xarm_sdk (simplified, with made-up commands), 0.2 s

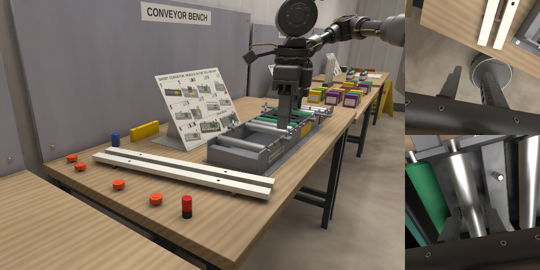R 460 -418 888, 0 0 -100, -20 -98 0, 39. L 410 339 1047, 0 0 -100, 1 -100 0, 39. Base. Camera 329 946 1214, 39 -86 -33, -91 -42 1
right.set_servo_cartesian([460.0, -418.3, 888.1, 180.0, 0.2, -11.3])
right.set_gripper_position(300)
left.set_servo_cartesian([410.4, 339.4, 1046.7, -180.0, -0.1, 0.3])
left.set_gripper_position(300)
base.move(0.0, 0.0, 0.0)

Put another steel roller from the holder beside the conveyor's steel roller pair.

right.set_servo_cartesian([459.2, -418.8, 896.0, 179.9, 0.2, -11.3])
left.set_servo_cartesian([410.2, 339.5, 1046.9, -180.0, -0.1, 0.3])
